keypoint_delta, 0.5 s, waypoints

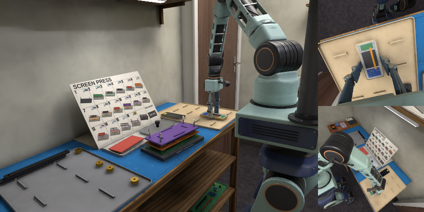R 275 395 1199, 0 100 0, -62 0 -79, 65. Base. Camera 430, -1 28 96, 100 5 0

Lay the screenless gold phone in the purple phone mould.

R489413486507501473494501526
